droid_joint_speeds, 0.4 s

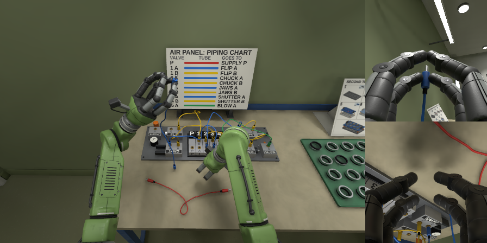R joints -8 -32 79 66 53 -124 -82, 478 -99 89, 19 20 -96, -72 69 0, 21, tips 18 -19 146, 18 18 146, -18 19 146, -18 -18 146. L joints 2 -27 74 61 152 -76 18, 517 42 480, 25 -67 70, -91 -40 -6, 0, tips 18 7 146, 18 -6 146, -18 -11 147, -18 11 146. Torso joints 774. Base. Head 0 46. Camera 113 0 743, 70 0 -72, 0 -100 0

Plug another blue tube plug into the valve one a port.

[-0.20, 0.14, -0.13, -0.10, -0.13, 0.14, 0.02, 0.83, 0.000, 0.000, 0.000, 0.000, 0.000, 0.000, 0.000, 0.000, 0.000, 0.000, 0.000, 0.000, 0.00, 0.00, 0.00, 0.00, 0.00, 0.00, 0.00, 1.00, 0.000, 0.000, 0.000, 0.000, 0.000, 0.000, 0.000, 0.000, 0.000, 0.000, 0.000, 0.000, 0.000, 0.000, 0.000, 0.000, 0.00, 0.00]
